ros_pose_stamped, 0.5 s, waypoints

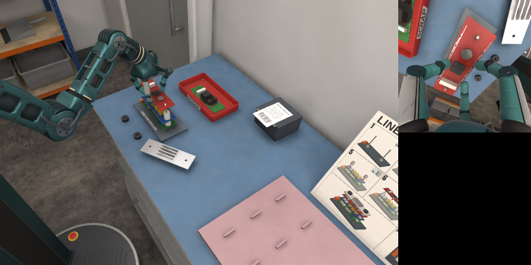R 379 379 130, 5 3 -100, -83 -55 -6, 54, tips 0 -41 153, 28 16 151, -28 16 151. Base. Camera 544 -406 790, 0 67 -74, 100 -1 -1
pose: {position: {x: 0.3789, y: 0.3794, z: 0.1300}, orientation: {x: -0.880, y: 0.474, z: -0.016, w: 0.028}}
gripper: {position: 0.0538}
thumb: {thumb_x: 0.0000, thumb_y: -0.0406, thumb_z: 0.1528}
index: {index_x: 0.0282, index_y: 0.0163, index_z: 0.1511}
middle: {middle_x: -0.0281, middle_y: 0.0162, middle_z: 0.1509}
base: {forward: 0.0000, left: 0.0000, turn_left: 0.000}

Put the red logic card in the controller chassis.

pose: {position: {x: 0.3790, y: 0.3795, z: 0.1244}, orientation: {x: -0.880, y: 0.474, z: -0.016, w: 0.029}}
gripper: {position: 0.0387}
thumb: {thumb_x: 0.0000, thumb_y: -0.0249, thumb_z: 0.1484}
index: {index_x: 0.0174, index_y: 0.0100, index_z: 0.1473}
middle: {middle_x: -0.0181, middle_y: 0.0098, middle_z: 0.1472}
base: {forward: 0.0000, left: 0.0000, turn_left: -0.001}
